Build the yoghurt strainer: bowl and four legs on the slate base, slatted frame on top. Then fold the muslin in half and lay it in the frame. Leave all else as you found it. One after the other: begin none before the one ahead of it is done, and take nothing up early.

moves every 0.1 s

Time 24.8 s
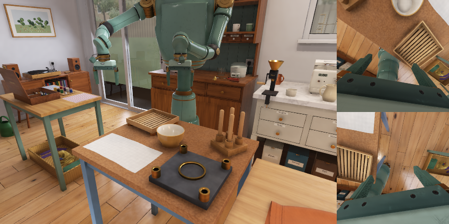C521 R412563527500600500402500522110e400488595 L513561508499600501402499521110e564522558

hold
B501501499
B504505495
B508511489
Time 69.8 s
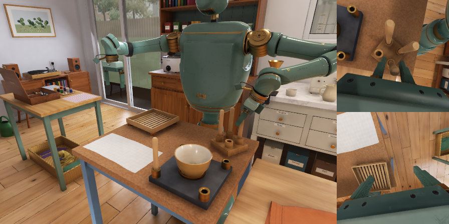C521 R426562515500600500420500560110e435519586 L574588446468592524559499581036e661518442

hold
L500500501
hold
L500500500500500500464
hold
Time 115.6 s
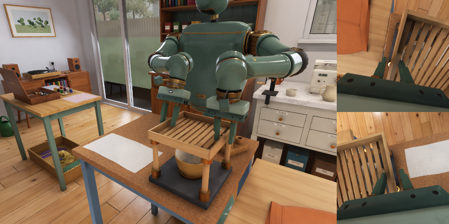C521 R497574413478593469419501559036e486528498 L540575384500600501419500558034e603520420

hold
hold
hold
R501496501 L500494500
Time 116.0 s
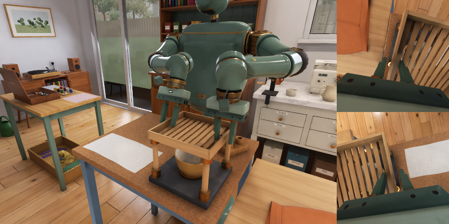C521 R497574413478593469419501559036e486528498 L540575384500600501419500559034e603520420

R501492501 L500488500
R500489501 L500482500
R500488501 L501479501
R501486501 L503476502
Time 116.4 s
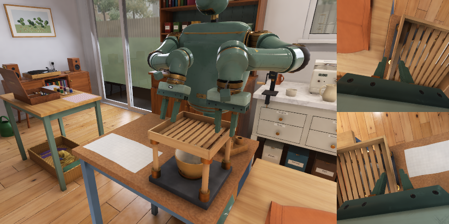C521 R497569413478593469419501559036e485526498 L540567384500600501419500558034e603517420

R502484501 L505474504500501501500
R499483502 L508478507498503503500
R495483503 L511484510495505506500
R490487507 L514488514493508508500
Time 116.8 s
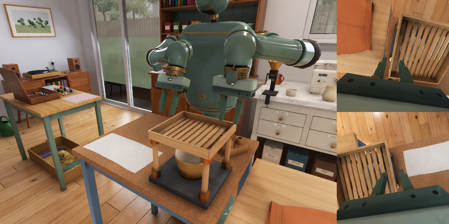C521 R496562414478593469419501559036e484524498 L543559387494600496422498563034e611513420

R487492511501500499500 L517490517492509509500
R484497513 L519491519492509510500e545508509
R484500513502500499500 L519493519493509510500
R484501513 L520494519493509510500
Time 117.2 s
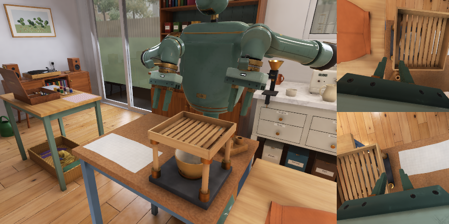C521 R490561419479593470419501559036e477524501 L550555394481597487430495572034e629516423

R483502513 L521494519492509510500
R483503513501500499500 L521494520492509510500
R484505513 L520494521492509509500
R485508511 L520493521492510509500
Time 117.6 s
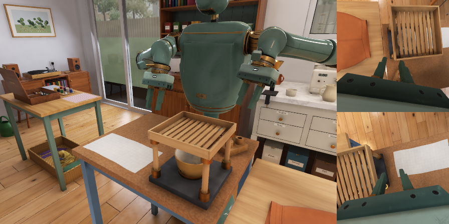C521 R483563425480594471419501559036e470527505 L560553403463590479442496582034e648515431

R487511509 L519492521493509510500
R489512508 L519492519493509510500
R490512508 L518492516493508509500
R491511507 L515492514494507507500
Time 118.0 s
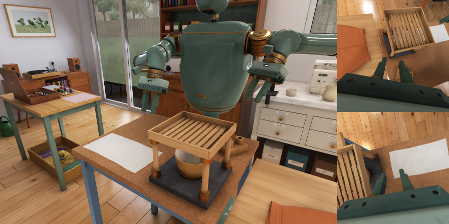C521 R478568428480594472419501559036e466531510 L568549410449582475453498588034e664509444

R492509505 L512494513496506506500
R493508504 L509496511496505505500
R495506503 L507496508497503504500
R498503502 L504497505499502502500
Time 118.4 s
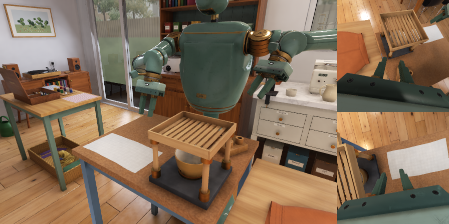C521 R476571429480594472419501559036e464533512 L571548414443578474458500591034e672503453

L501499502500501501500
hold
hold
hold
R499499501
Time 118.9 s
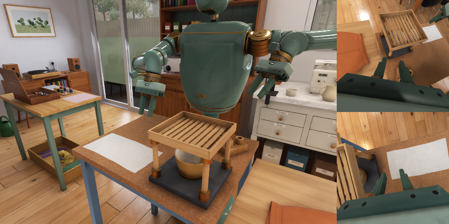C521 R476571430480594472419501559036e464533512 L571547415442577474459499591034e672502453

R498499502 L499500500 B500500502
R497500503500501500500 L497500500500501500500 B500500504
R496500503 L495499500 B500500505
R495500504500501500500 L494499500500501500500 B500499506
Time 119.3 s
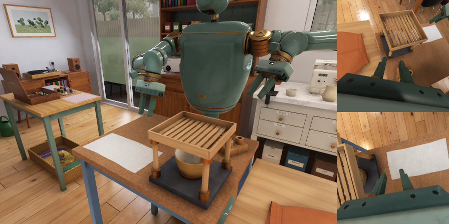C521 R475571430480594472419501559036e463533512 L571547414442577474459499591034e672503453

R494499505500502500500 L493500499500502500500 B500499508
R493500506500502500500 L492500500500502500500 B500499509
R492500506500502500500 L491499499500502500500 B499500511
R491500507500502500500 L490499499500502500500 B499500512
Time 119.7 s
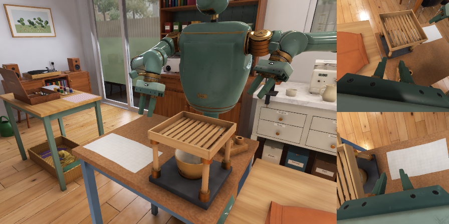C521 R475572430480594472419501559036e462533511 L571547414442577475459499591034e672505453

R490499508500503500500 L489500499500503500500 B500499513
R489499509500503500500 L487500499500503500500 B500499514
R487500510501503500500 L486499499499503500500 B500499516
R488500510501504500500 L486499499499503500500 B499499517
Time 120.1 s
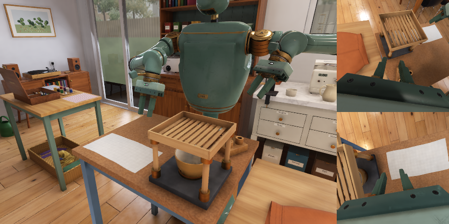C521 R475571430480594472419501559036e459534510 L571547414442577474459500591034e672508453

R487499511500504500500 L486500498500504500500 B499499518
R486500512500504500500 L484500499500504500500 B499499519
R484500512500504500500 L482499499500504500500 B500498520
R484500512500504500500 L481499498500504500500 B500498521
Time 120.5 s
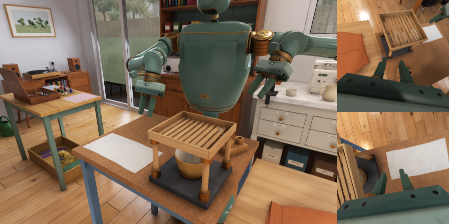C521 R475571430480594472420501559036e456534509 L571547414442577475459499591034e672512453

R484499513500504500500 L481500498500504500500 B500499521
R483500513500505500500 L481500498500505500500 B499499522
R483499514500505500500 L480499499500505500500 B499498523
R482500514500505500500 L479499499500505500500 B499498524
